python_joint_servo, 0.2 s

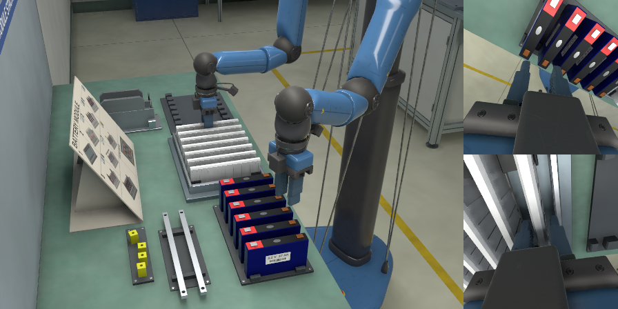R joints 2 -3 103 0 -100 19, 417 -225 51, 0 0 -100, -35 -94 0, 28. L joints 16 29 85 0 -114 -16, 574 360 198, 0 0 -100, 0 -100 0, 33. Torso joints 832. Base. Camera 1218 1067 895, -48 -70 -53, -82 57 0
right.servo_j([0.028, -0.050, 1.791, 0.001, -1.743, 0.328])
right.gripper.move(0.028)
left.servo_j([0.283, 0.513, 1.485, 0.000, -1.998, -0.283])
left.gripper.move(0.033)
torso.move(0.832)
base.move(0.000, 0.000, 0.000)

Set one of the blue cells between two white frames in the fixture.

right.servo_j([0.032, -0.051, 1.813, 0.001, -1.764, 0.325])
left.servo_j([0.267, 0.479, 1.535, 0.002, -1.989, -0.284])
